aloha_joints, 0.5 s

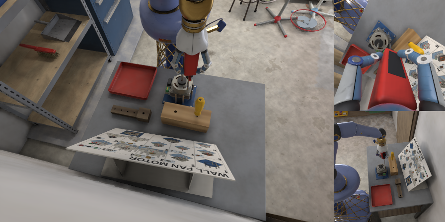R joints -21 20 5 106 -2 52 17, 457 183 244, 2 1 -100, 98 17 2, 40, tips 0 -25 145, 28 13 145, -23 17 145. Torso joints 594. Base. Camera 830 219 688, -41 -14 -90, -23 97 -5
[-0.359, 0.351, 0.090, 1.856, -0.042, 0.916, 0.295, 0.28, 0.000, -0.025, 0.145, 0.028, 0.013, 0.145, -0.023, 0.017, 0.145, 0.594, 0.000, 0.000, 0.000]

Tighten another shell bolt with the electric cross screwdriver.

[-0.380, 0.386, 0.085, 1.865, -0.045, 0.870, 0.353, 0.18, 0.000, -0.005, 0.136, -0.015, 0.000, 0.118, 0.016, -0.001, 0.118, 0.594, 0.000, 0.000, 0.000]
